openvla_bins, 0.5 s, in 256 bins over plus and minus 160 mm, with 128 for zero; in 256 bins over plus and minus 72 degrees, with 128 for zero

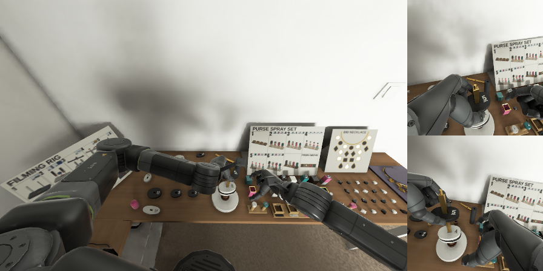R 198 208 552, -45 59 67, 24 -64 73, 56, tips 15 -2 125, 15 95 125, 6 43 74, -10 40 66, -21 39 60. L 110 156 566, 53 60 60, 10 66 -75, 28, tips 15 -18 124, 14 -76 125, 6 -45 62, -10 -42 56, -22 -42 51. Base. Head 15 42. Camera 1494, 0 -75 -66

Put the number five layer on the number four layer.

128 128 128 128 128 128 150 128 128 128 128 128 128 128 128 128 128 128 128 128 128 128 128 179 172 128 128 128 34 129 127 128 128 128 128 128 128 128 128 128 128 128 128 128 128 128 128 128 128
